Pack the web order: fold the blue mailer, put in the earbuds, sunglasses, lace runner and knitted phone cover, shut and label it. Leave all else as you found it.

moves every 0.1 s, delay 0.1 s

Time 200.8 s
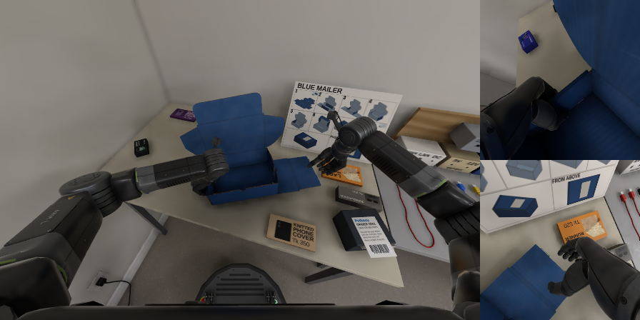C550 R571631350445584498578552533062t515508624i521586625m504585625r488586622l473585610e613583272 L464647338525595517597476492003t517469624i521449625m502452625r488454621l472451610e407590295 E500549

Re507476504
hold
Li498516492
Lt499474490i497513494m502508495r500501500
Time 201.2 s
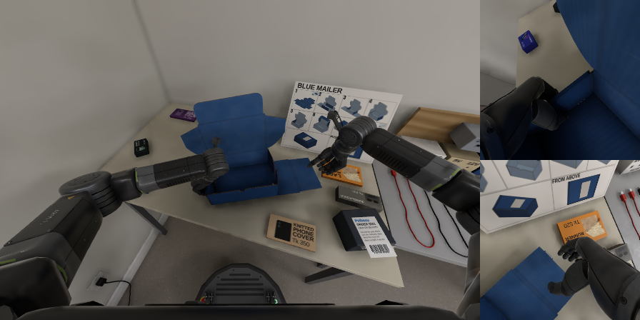C550 R571631350445583498578552533062t515508624i521586625m504585625r488586622l473585610e616574273 L464647338525595517597476492003t517469624i523450625m503452625r487453622l472451610e407590295 E500549

Lt499475490i498512494
Lt499472488i500514493
R499499499 Lm498508496
R498506494500499500500 Lt498478492i498511495m498506497
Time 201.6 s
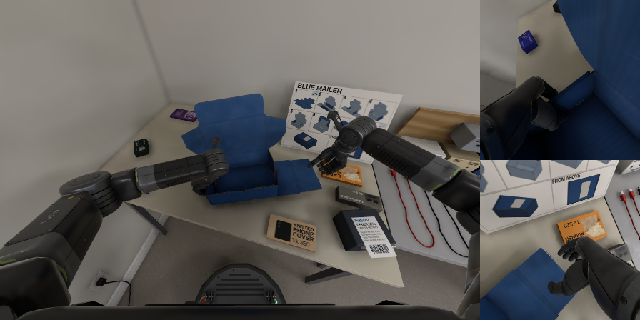C550 R571631350445583498578552534062t515508624i521586625m504585625r488586622l473585610e616574273 L464647338525595517597476492004t517469624i522449625m507451625r487453622l472451610e407590295 E500549

R497515488500497500500 Lt498474490i494511495m499507496r501502499
R490515487 Lt499477492i495509496
R480508491501498500500 Lt500475490i497512494m500508495r501503498
R475499495501499501500e496501506 L500500499500500502500t501472488i499514493m500509495r501504498
